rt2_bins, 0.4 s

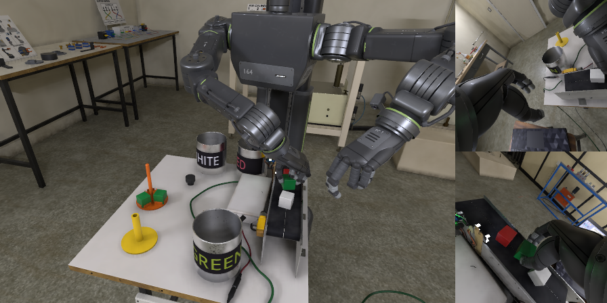R 417 203 792, -13 -8 -99, -52 85 0, 25, tips 13 19 104, 20 57 105, 6 57 105, -8 33 49, -18 33 44. L 548 340 902, 0 0 -100, -77 64 0, 44, tips 13 -11 104, 20 -68 106, 5 -68 105, -8 -34 55, -19 -34 49. Base. Camera 1010 344 1196, -77 -42 -48, -48 87 2

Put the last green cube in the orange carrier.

0 132 104 157 127 127 88 222 128 128 128 128 128 128 128 128 128 128 128 128 128 129 127 128 128 128 128 128 128 114 128 128 128 128 128 128 128 128 128 128 128 128 128 128 128 128 128 128
